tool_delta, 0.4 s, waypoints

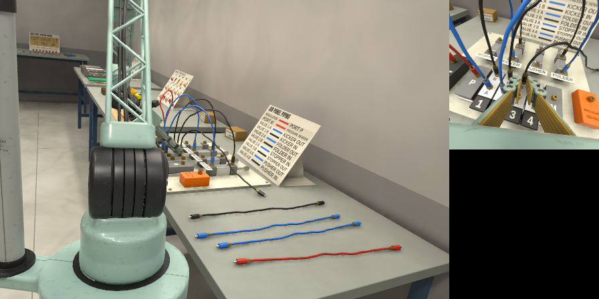R -150 445 1421, 61 66 45, 59 0 -81, 13. Base. Camera 534, 4 29 96, 99 -13 0

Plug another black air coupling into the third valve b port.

R492501507499499500487 B500500500
